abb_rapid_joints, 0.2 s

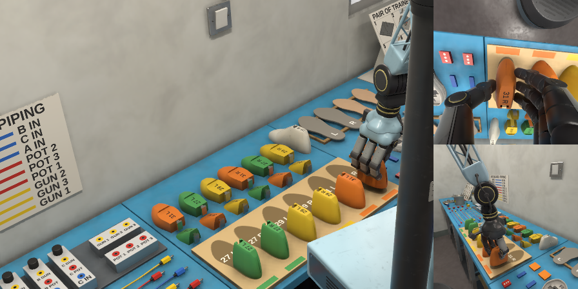R joints 48 39 22 124 -25 16 -114, 552 -236 88, 13 7 -99, -30 96 3, 35, tips 0 -29 175, 30 25 177, 0 29 178, -30 28 178. Torso joints 530. Camera -557 700 1067, 78 -33 -53, -44 -89 -9
MoveAbsJ [48.2,39.0,22.3,124.4,-25.0,15.9,-114.2], vmax, fine, tool0;
g_MoveTo 34.7;
Set_thumb [0.0,-29.0,175.1];
Set_index [30.3,24.6,176.9];
Set_middle [0.0,29.0,177.6];
Set_ring [-30.3,27.7,177.8];
Set_torso [529.8];

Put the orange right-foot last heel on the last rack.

MoveAbsJ [48.0,39.2,22.1,124.3,-25.1,15.7,-114.0], vmax, fine, tool0;
g_MoveTo 19.8;
Set_thumb [0.0,-8.8,167.8];
Set_index [30.3,15.9,174.1];
Set_middle [0.0,14.6,172.9];
Set_ring [-30.3,15.4,173.7];
